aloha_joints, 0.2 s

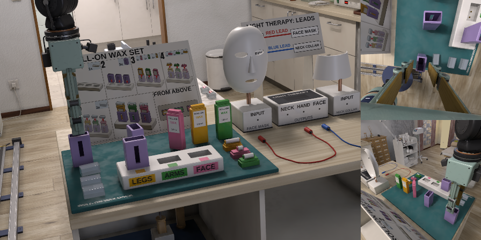R joints 33 26 130 0 24 -33, 494 -305 139, 0 0 -100, 0 -100 0, 52. Torso joints 155. Camera 445 -1718 609, 22 92 -33, 96 -27 -8
[0.582, 0.448, 2.274, 0.000, 0.418, -0.584, 0.30, 0.155]

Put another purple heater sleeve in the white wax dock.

[0.583, 0.479, 2.282, 0.002, 0.380, -0.587, 0.30, 0.155]
